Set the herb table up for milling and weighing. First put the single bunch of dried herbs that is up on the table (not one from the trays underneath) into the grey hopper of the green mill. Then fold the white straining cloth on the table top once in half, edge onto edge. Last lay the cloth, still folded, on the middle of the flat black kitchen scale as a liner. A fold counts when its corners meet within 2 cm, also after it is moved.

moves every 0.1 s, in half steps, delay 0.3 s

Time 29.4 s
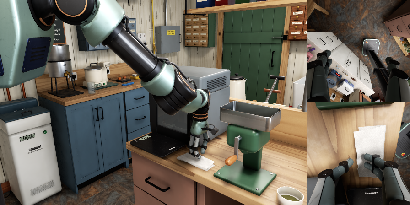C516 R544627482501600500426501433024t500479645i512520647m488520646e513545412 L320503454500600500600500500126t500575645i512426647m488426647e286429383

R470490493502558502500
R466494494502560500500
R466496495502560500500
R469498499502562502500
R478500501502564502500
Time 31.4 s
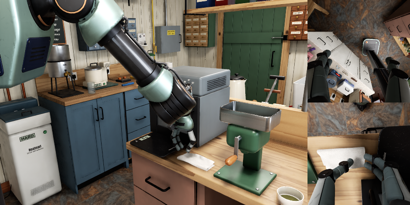C516 R528622483502600502429500570024t500479645i512520647m488520646e511549404 L320503454500600500600500500126t500575645i512426647m488426647e286429383

R500524500
R502512498
R500504498
hold
hold
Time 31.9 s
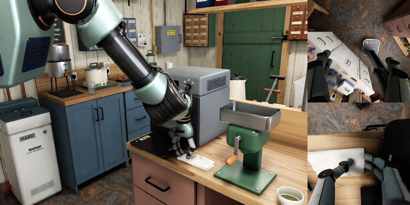C516 R528631484502600502430500571024t500479645i512520647m488520646e506551409 L320503454500600500600500500126t500575645i512426647m488426647e286429383

hold
Rt500504500i500495500m500496500
hold
Rm500496500
Rt500504500i500495500m500495500
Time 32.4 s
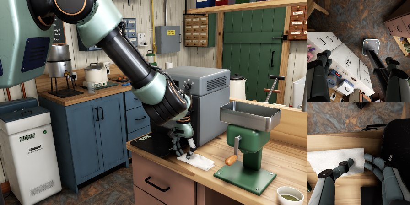C516 R528631484503600503430500571024t500479645i512520647m488520646e506552409 L320503454500600500600500500126t500575645i512426647m488426647e286429383

Rt500504500i500495500
Ri500495500m500495500
Rt500504500i500495500m500495500
R499504496t500504501i500495500m500495500
Ri500495500m500495500
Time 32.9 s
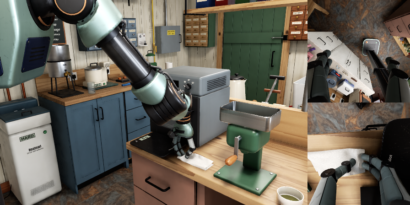C516 R528631485503600503430500571012t500484645i512514647m488514646e506552409 L320503454500600500600500500126t500575645i512426647m488426647e286429383

Rt500504500i500495500m500495500
R499504496t500499500i500494500m500495500
Ri500493499m500495500
R501504496i500493499m500494500
Rt500501500i500495499m500496500
